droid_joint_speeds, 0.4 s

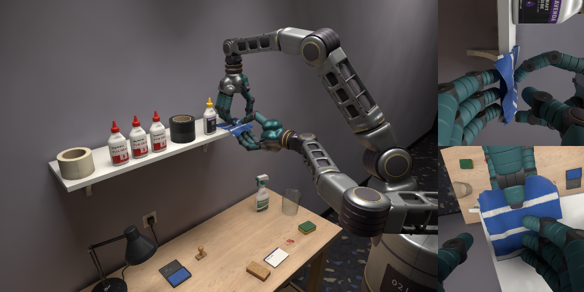R joints 42 15 -53 70 10 81 -80, 106 -919 1602, -5 1 -100, 98 -18 -5, 91, tips 0 -87 232, 37 32 235, 0 32 234, -37 32 234. L joints -34 101 73 97 7 -44 85, 128 -824 1575, 1 -100 -9, 0 -9 100, 38, tips 0 35 231, 37 -32 234, 0 -31 235, -37 -31 234. Torso joints 462. Camera 1111 103 2103, -60 -68 -42, -75 66 -1

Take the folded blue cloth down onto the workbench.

[0.00, 0.00, 0.00, 0.00, 0.00, 0.00, 0.00, 0.55, 0.000, 0.000, 0.000, 0.000, 0.000, 0.000, 0.000, 0.000, 0.000, 0.000, 0.000, 0.000, 0.00, 0.00, 0.00, 0.00, 0.00, 0.00, 0.00, 0.87, 0.000, -0.013, 0.000, 0.000, 0.017, 0.000, 0.000, 0.017, 0.000, 0.000, 0.017, 0.000, 0.000]
